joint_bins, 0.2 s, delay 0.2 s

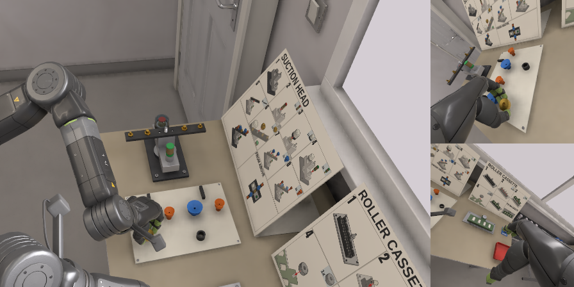R joints 122 30 -56 90 -107 115 -128, 525 -152 292, 0 0 -100, 100 0 0, 96, tips 15 -12 123, 21 106 124, 4 106 125, -13 107 122, -28 104 102. L joints 131 21 -115 98 86 -96 128, 546 138 41, 0 0 -100, -54 -84 0, 22, tips 15 -27 124, 24 -65 125, 6 -63 125, -10 -40 62, -21 -39 56. Torso joints 154. Base. Camera 567 -392 954, 13 66 -74, 99 -7 11

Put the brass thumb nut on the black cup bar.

128 128 128 128 128 128 128 255 128 128 128 128 128 128 128 128 128 128 128 128 128 128 128 132 136 126 116 134 115 132 17 128 128 128 128 128 128 128 128 128 128 128 127 128 128 127 128 128 128 128
